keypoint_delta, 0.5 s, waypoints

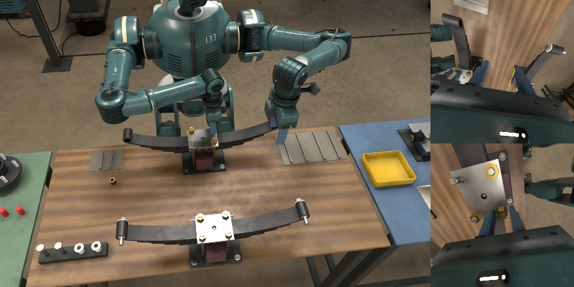R -4 859 784, 0 100 0, -14 0 99, 30. L 182 692 615, 0 100 0, 14 0 -99, 57. Base. Camera 1004, 1 77 64, 100 -1 0

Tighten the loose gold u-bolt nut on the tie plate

R500500499542501538459501464 L501500500497500499499501499 B499500500
